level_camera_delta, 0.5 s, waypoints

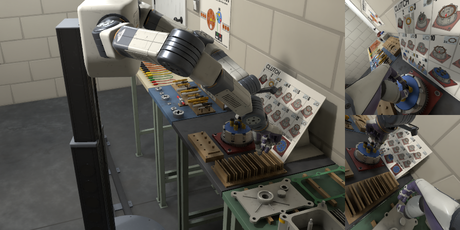R 292 725 1111, 0 100 0, 72 0 69, 10, tips 15 34 124, 23 59 125, 6 59 126, -10 40 66, -21 39 59. L 282 766 1415, 1 100 1, 1 1 -100, 3, tips 15 -34 125, 16 -59 126, 6 -43 74, -10 -40 66, -21 -39 60. Base. Camera 1746, -1 46 89, 100 2 0

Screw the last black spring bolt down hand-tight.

R500500501t501500500r500500500l501500499 L500500500501570501497t502482493i503518492m500500495r500500495l501499496 B500500500
